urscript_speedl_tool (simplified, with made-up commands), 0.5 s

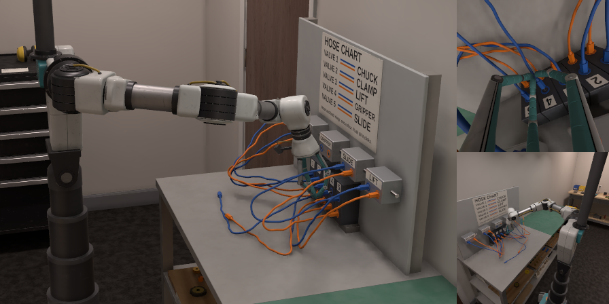R 276 923 2137, 26 96 7, 67 -23 71, 2, tips 0 -4 199, 11 4 198, -5 3 198. Base. Camera 1025, 0 34 94, 100 -1 0

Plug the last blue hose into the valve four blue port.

speedl(in_tool([-0.006, 0.018, -0.005, 0.00, 0.00, 0.00]), a=5)
rq_move(255)
set_thumb([0.000, 0.000, 0.000])
set_index([-0.002, -0.001, 0.000])
set_middle([0.000, 0.000, 0.000])
set_base([0.000, 0.000, 0.000])
